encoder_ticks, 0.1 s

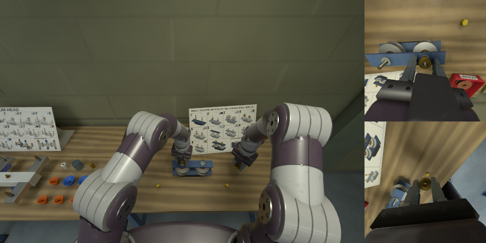R joints 15 14 33 101 0 31 -146, 401 -278 174, 0 0 -100, -76 -65 0, 30. L joints -26 34 29 81 1 36 -168, 452 -6 129, 0 -1 -100, 24 97 -1, 43. Torso joints 805. Base. Camera 25 -2 835, 72 -1 -70, -1 -100 0
2215,2213,2429,3198,2052,2398,390,30,1749,2435,2378,2966,2055,2456,135,43,805,0,0,2048

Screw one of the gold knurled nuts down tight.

2215,2213,2428,3198,2052,2399,390,0,1750,2437,2377,2964,2053,2457,273,43,805,0,0,2048
